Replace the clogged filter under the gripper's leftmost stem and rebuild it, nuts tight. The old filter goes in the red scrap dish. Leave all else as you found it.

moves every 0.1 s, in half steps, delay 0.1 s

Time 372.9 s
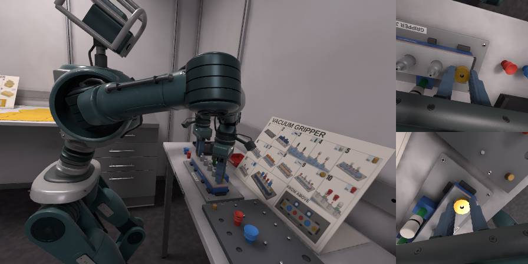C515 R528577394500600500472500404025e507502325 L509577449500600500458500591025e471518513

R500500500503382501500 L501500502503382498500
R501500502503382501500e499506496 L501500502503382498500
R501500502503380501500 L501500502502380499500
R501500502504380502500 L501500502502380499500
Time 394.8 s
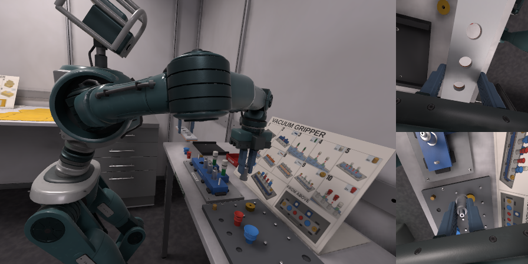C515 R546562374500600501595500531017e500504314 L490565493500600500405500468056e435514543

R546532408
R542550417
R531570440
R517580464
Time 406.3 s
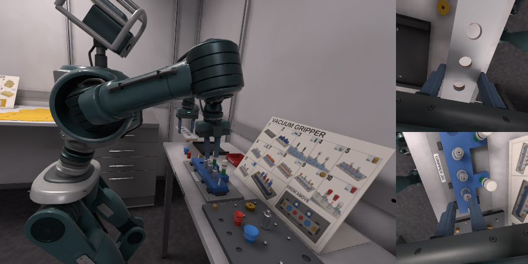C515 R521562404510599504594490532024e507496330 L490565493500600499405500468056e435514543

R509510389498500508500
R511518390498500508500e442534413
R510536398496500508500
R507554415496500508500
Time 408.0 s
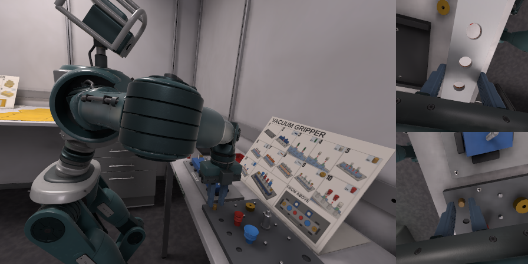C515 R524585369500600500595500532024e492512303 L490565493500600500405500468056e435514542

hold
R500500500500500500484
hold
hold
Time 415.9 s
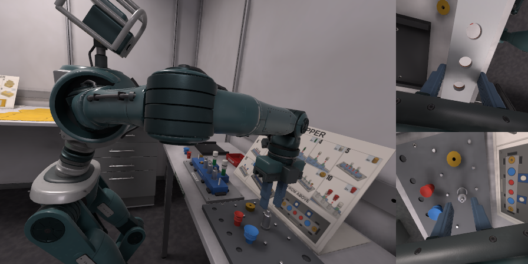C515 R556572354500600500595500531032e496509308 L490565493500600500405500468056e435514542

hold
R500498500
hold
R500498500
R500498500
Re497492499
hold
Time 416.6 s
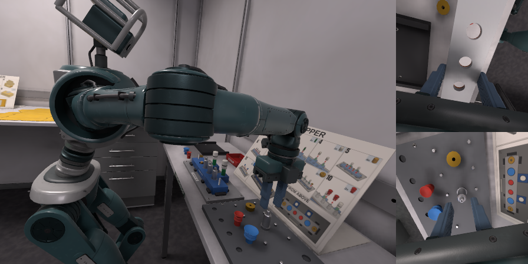C515 R556571354500600500595500531032e496508308 L490565493500600500405500468056e435514542

hold
R498514501
R498530501
R500540500
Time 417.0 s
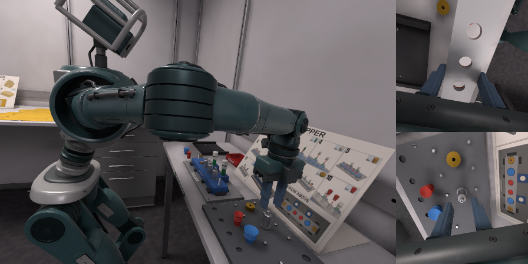C515 R555573354500600500595500531032e496509309 L490565493500600499405500468056e435514542

R500542500
R499536498
R499526498
R500512500
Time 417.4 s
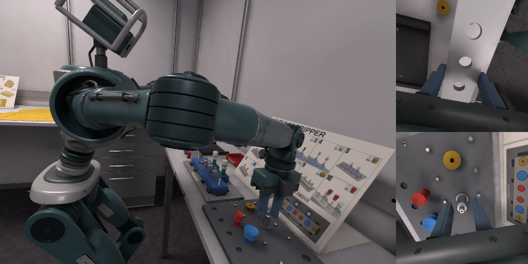C515 R555581354500600500595500531032e497511309 L490565493500600500405500468056e435514542

R500504500
hold
R500500500500500500477
hold
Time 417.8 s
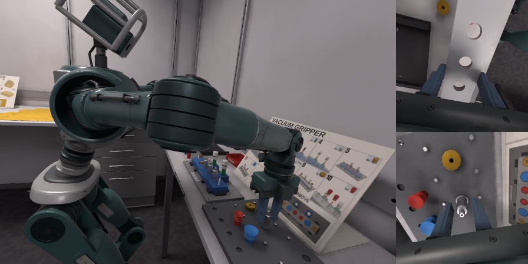C515 R556582354500600500595500531028e497512309 L490565493500600500405500468056e435514542

hold
hold
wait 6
R499502498
hold
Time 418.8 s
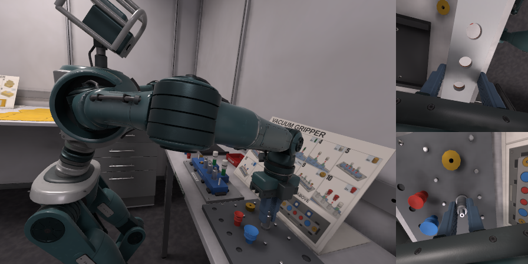C515 R556582354500600500595500531017e497512309 L490565493500600499405500468056e435514542

hold
R500498500500500500500
R500494500
R500486500
R500478500
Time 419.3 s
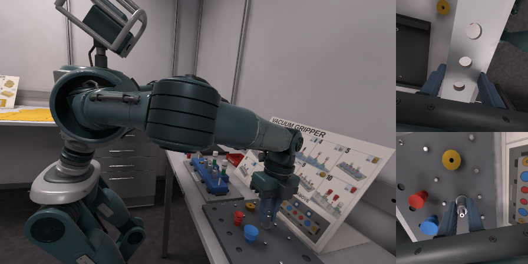C515 R555581354500600500595500531017e497511309 L490565493500600500405500468056e435514542

R498464501
R497446507
R490428524
R477422545e504466512
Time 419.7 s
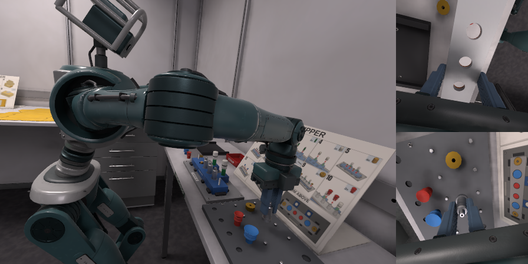C515 R555574355500600500595500531017e496510308 L490565493500600500405500468056e435514542

R466440570
R457464588
R451484597
R449494601
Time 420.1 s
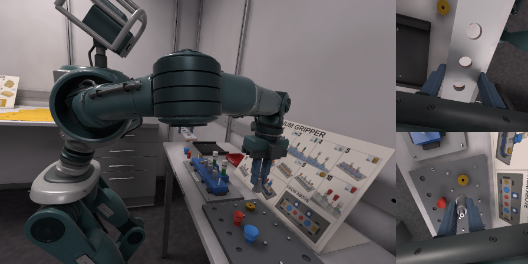C515 R549562369500600500595500532017e498504312 L490565493500600500405500468056e435514542

R449500601e530476554
R450500600
R450500600
R450500600
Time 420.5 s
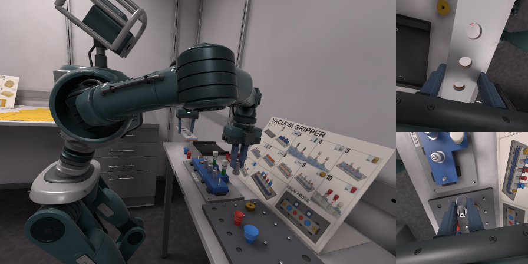C515 R537561393500600500595500531017e506498327 L490565493500600500405500468056e435514542

R450500600
R450500600500500500500e524480583
R450500600e519480591
R450500600e515486592
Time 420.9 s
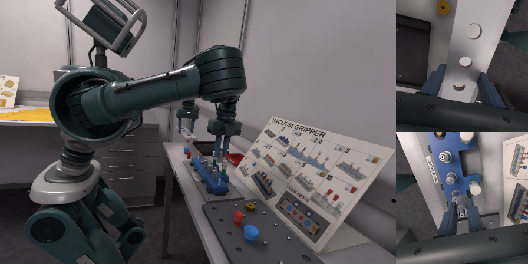C515 R527561412500600500595500532017e511496340 L490565493500600500405500468056e435514542

R452502599e511492592
R454508592
R466524567
R481542540
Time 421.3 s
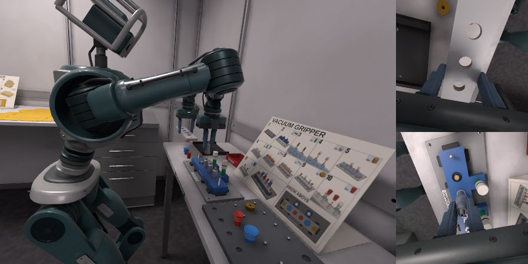C515 R516562436500600500595500532017e513494363 L490565493500600500405500468056e435514542

R494552516
R498550504
R499532498
hold
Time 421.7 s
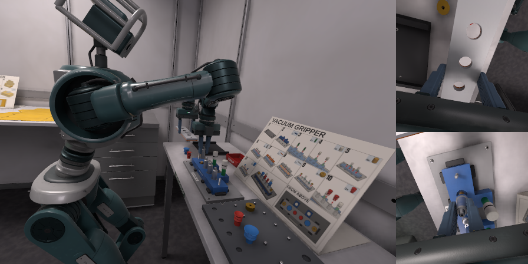C515 R514572439500600500595500531017e515498366 L490565493500600500405500468056e435514542

R500500500
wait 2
R500502500
R500504500
R500506500
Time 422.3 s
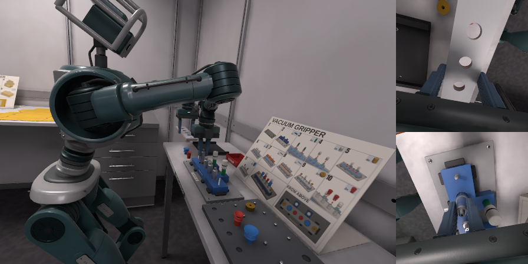C515 R514574439500600500595500532017e515499366 L490565493500600500405500468056e435514542

R499506498
R499508498
R500508500
R500508500
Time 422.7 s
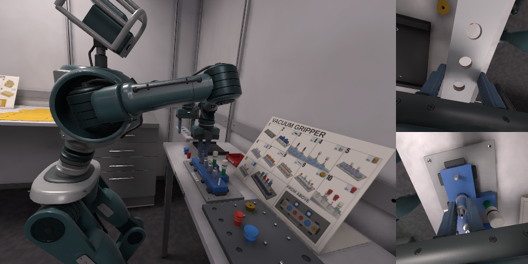C515 R514575439500600500595500532017e515500366 L490565493500600500405500468056e435514542

R500508500
hold
R503502501
R501502502
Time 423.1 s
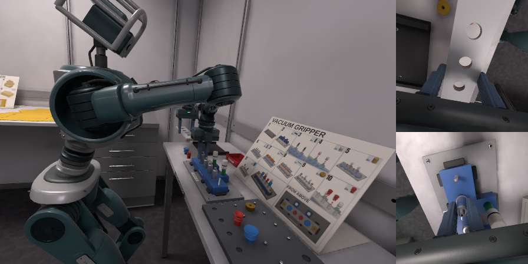C515 R514576439500600500595500532017e515501366 L490565493500600500405500468056e435514542

R498502501
R497500499
R496500498
R501500497
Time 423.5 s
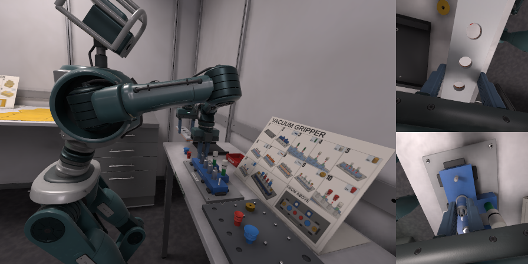C515 R514576439500600500595500532017e515501367 L490565493500600499405500468056e435514542

hold
R502500499
R503502501
R501504502
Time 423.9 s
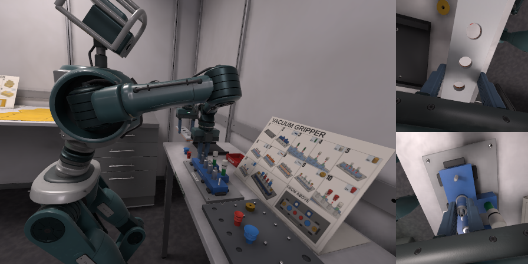C515 R514577439500600500595500531017e515501366 L490565493500600499405500468056e435514542

R498506501
R500506500
R499504498
R500502500
